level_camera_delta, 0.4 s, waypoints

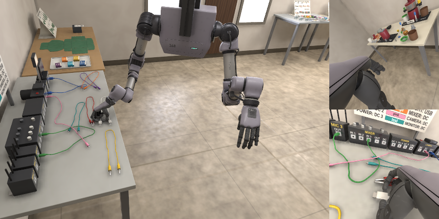R -342 890 1104, 1 94 -35, -100 3 6, 12, tips 15 27 108, 23 65 109, 5 44 74, -11 40 66, -27 38 60. L 369 635 740, 0 100 0, 19 0 98, 96, tips 15 12 123, 26 -106 124, 5 -106 125, -16 -106 122, -40 -102 103. Base. Camera 897, 4 57 82, 100 -6 0

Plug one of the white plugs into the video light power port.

R501503500500500500501t500500500i500500500r500500499l500500500 L500500500t500500500i500500500m500500500l500500500 B500500500
